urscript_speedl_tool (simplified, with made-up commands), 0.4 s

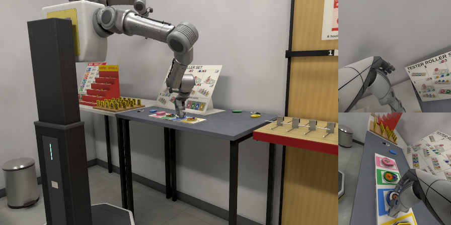R 49 320 1515, 0 100 1, -21 0 98, 12, tips 16 31 123, 18 70 123, 7 48 68, -11 46 61. L -113 -152 1962, 0 100 0, -51 0 -86, 104, tips 9 10 133, 25 -112 135, 7 -113 135, -11 -113 131. Base. Camera 1196, -1 19 98, 100 3 0

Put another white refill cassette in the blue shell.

right: speedl(in_tool([0.002, 0.000, 0.002, -0.01, 0.00, -0.16]), a=5)
right: rq_move(255)
right: set_thumb([0.000, 0.012, -0.003])
right: set_index([0.002, -0.008, -0.003])
right: set_middle([0.000, 0.003, -0.003])
right: set_ring([0.000, 0.000, 0.000])
left: speedl(in_tool([0.000, 0.000, 0.000, 0.00, 0.00, 0.00]), a=5)
left: rq_move(0)
left: set_thumb([0.000, 0.000, 0.000])
left: set_index([0.000, 0.000, 0.000])
left: set_middle([0.000, 0.000, 0.000])
left: set_ring([0.000, 0.000, 0.000])
set_base([0.000, 0.000, 0.000])
